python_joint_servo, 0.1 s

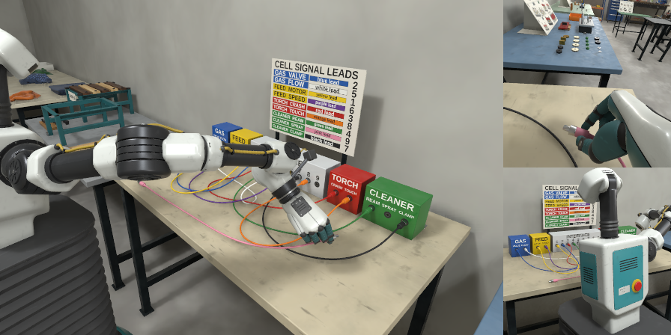R joints -16 113 65 -106 60 -57, 450 -738 91, 43 -24 -87, -48 -88 0, 2, tips 16 34 124, 16 58 125, 6 45 63, -10 43 56, -22 41 51. Torso joints 217. Base. Camera -194 -996 587, 72 55 -42, 61 -79 1
arm.servo_j([-0.276, 1.970, 1.128, -1.856, 1.055, -0.990])
arm.gripper.move(0.002)
arm.move_thumb(0.016, 0.034, 0.124)
arm.move_index(0.016, 0.058, 0.125)
arm.move_middle(0.006, 0.045, 0.063)
arm.move_ring(-0.010, 0.043, 0.056)
arm.move_little(-0.022, 0.041, 0.051)
torso.move(0.217)
base.move(0.000, 0.000, 0.000)

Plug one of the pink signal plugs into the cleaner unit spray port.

arm.servo_j([-0.261, 1.955, 1.110, -1.842, 0.970, -1.103])
arm.gripper.move(0.000)
arm.move_thumb(0.018, 0.057, 0.115)
arm.move_index(0.020, 0.036, 0.116)
arm.move_ring(-0.010, 0.042, 0.056)
arm.move_little(-0.021, 0.041, 0.051)
